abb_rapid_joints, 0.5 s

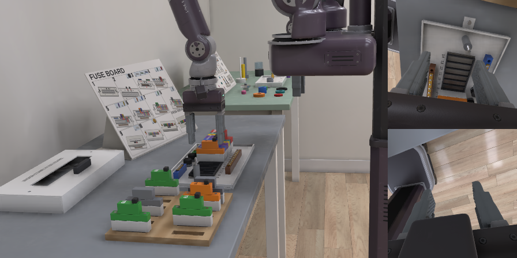R joints 62 28 39 113 -43 0 -19, 186 -425 131, 0 1 -100, 0 -100 -1, 58. L joints 11 48 11 139 -2 -18 -90, 280 227 121, 0 -1 -100, 99 15 0, 62. Torso joints 834. Base. Camera -186 1347 427, 40 -89 -22, -92 -39 -6
T_ROB_R: MoveAbsJ [62.3,28.2,39.1,113.2,-43.5,-0.3,-18.6], vmax, fine, tool0;
T_ROB_R: g_MoveTo 57.6;
T_ROB_L: MoveAbsJ [10.7,48.3,11.3,138.5,-2.1,-18.2,-90.2], vmax, fine, tool0;
T_ROB_L: g_MoveTo 62.4;
Set_torso [833.6];
Set_base [0.0,0.0,0.0];

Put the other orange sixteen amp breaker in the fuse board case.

T_ROB_R: MoveAbsJ [62.2,27.9,39.4,113.0,-43.5,-0.2,-18.6], vmax, fine, tool0;
T_ROB_L: MoveAbsJ [33.4,47.8,11.8,137.2,-0.5,-16.8,-114.4], vmax, fine, tool0;
Set_base [0.0,0.1,0.0];
